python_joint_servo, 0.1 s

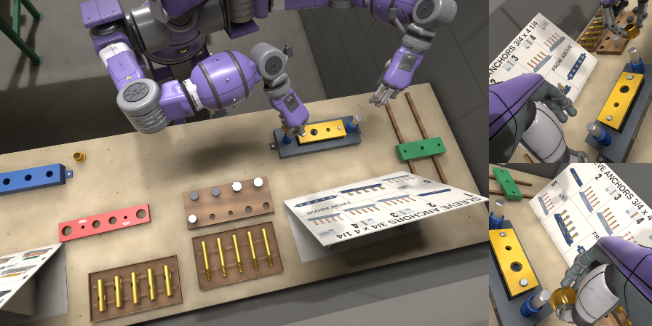R joints 141 1 -85 92 -106 82 -109, 484 173 171, 0 -1 -100, 93 38 0, 21, tips 16 28 124, 24 63 125, 6 63 126, -10 43 56. L joints 136 74 -74 73 111 -91 -40, 505 439 208, 0 0 -100, -71 71 0, 50, tips 15 -14 124, 24 -79 125, 6 -79 125, -10 -40 66. Torso joints 329. Base. Camera 748 -120 920, -27 16 -95, 41 91 4
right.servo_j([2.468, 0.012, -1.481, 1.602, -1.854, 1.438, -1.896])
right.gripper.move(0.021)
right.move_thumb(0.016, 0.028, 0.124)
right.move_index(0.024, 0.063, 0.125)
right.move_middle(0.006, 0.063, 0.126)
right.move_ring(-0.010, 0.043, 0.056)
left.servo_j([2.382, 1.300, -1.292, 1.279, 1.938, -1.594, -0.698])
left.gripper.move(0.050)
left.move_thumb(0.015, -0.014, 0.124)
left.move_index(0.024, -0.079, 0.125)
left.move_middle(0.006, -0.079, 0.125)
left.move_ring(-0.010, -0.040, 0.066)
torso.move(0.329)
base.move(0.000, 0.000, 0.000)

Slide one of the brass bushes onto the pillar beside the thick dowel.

right.servo_j([2.463, -0.046, -1.491, 1.537, -1.870, 1.422, -1.897])
right.gripper.move(0.006)
right.move_thumb(0.016, 0.037, 0.122)
right.move_index(0.023, 0.060, 0.124)
right.move_middle(0.006, 0.057, 0.124)
left.move_thumb(0.015, -0.015, 0.124)
left.move_ring(-0.010, -0.040, 0.065)
